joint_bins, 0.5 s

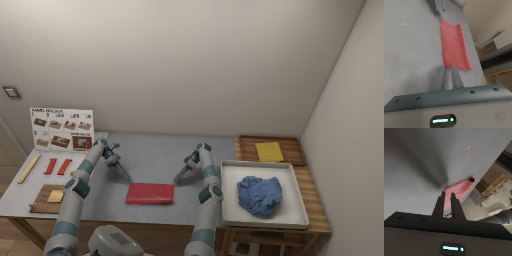R joints 71 14 -54 31 -78 109 -58, 694 -115 41, -47 62 -63, -80 -1 60, 18. L joints 72 20 -60 29 -72 110 -63, 692 187 41, -46 -64 -62, -80 0 59, 18. Torso joints 639. Base. Camera -171 -236 1349, 71 2 -70, 5 -100 2

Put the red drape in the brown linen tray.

124 157 126 210 116 108 153 36 126 158 128 207 116 103 151 36 128 128 128 128
